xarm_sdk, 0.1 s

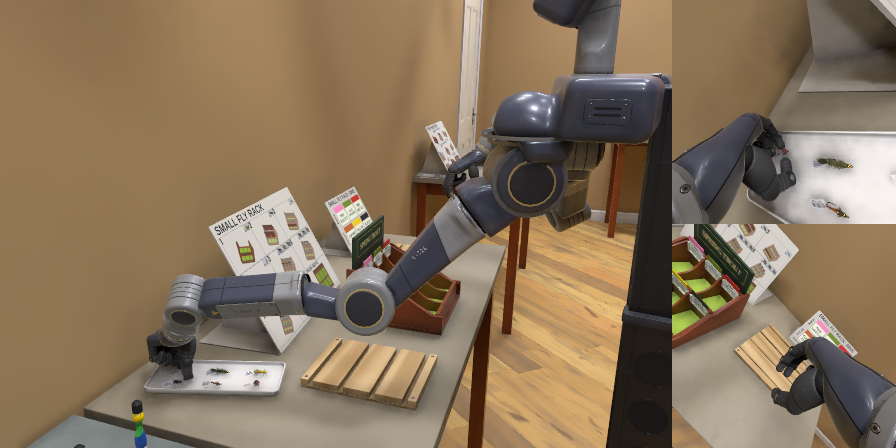R 416 -498 216, 0 0 -100, 91 42 0, 24, tips 15 27 124, 24 66 125, 7 66 125, -10 40 66, -21 39 59. L 666 356 1, 4 -2 -100, -90 43 -5, 6, tips 18 -32 106, 18 -62 108, 6 -43 75, -10 -40 66, -21 -39 59. Base. Camera -114 1057 576, 50 -82 -26, -85 -52 0
right.set_servo_cartesian([416.2, -497.6, 215.9, 179.9, -0.3, 114.9])
right.set_gripper_position(213)
right.move_thumb(14.7, 27.0, 124.0)
right.move_index(23.6, 66.2, 125.3)
right.move_middle(6.6, 65.9, 125.0)
right.move_ring(-9.5, 39.9, 65.9)
right.move_little(-21.5, 39.5, 59.0)
left.set_servo_cartesian([666.3, 356.1, 0.7, -177.3, -0.1, -115.6])
left.set_gripper_position(54)
left.move_thumb(17.7, -31.7, 106.3)
left.move_index(18.4, -62.4, 107.6)
left.move_middle(6.2, -43.3, 74.5)
left.move_ring(-9.6, -40.2, 65.6)
left.move_little(-21.4, -39.3, 59.4)
base.move(0.0, 0.0, 0.0)

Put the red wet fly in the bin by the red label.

right.set_servo_cartesian([416.0, -497.5, 216.0, 179.9, -0.3, 114.9])
right.set_gripper_position(211)
right.move_thumb(14.8, 26.8, 124.0)
right.move_little(-21.1, 39.4, 58.6)
left.set_servo_cartesian([665.3, 356.0, -1.0, -177.8, 0.0, -115.6])
left.set_gripper_position(53)
left.move_thumb(17.8, -31.6, 106.3)
left.move_index(18.4, -62.6, 107.7)
left.move_middle(6.2, -43.3, 74.6)
left.move_little(-21.1, -39.6, 58.7)
